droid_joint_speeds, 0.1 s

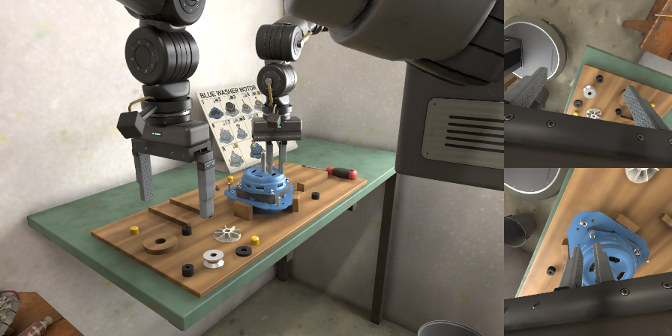R joints 100 14 -112 111 -68 2 -122, 457 -104 139, 1 0 -100, 79 62 1, 16. L joints 112 41 -114 130 -72 7 86, 420 271 205, 0 0 -100, 100 1 0, 110. Torso joints 767. Base. Camera 39 647 430, 51 -80 -32, -84 -54 -1

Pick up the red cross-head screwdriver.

[0.04, 0.21, 0.12, 0.17, -0.16, 0.06, 1.17, 0.55, 0.00, 0.01, 0.00, 0.00, 0.00, 0.00, 0.00, 0.00, 0.001, 0.000, 0.000, 0.00]
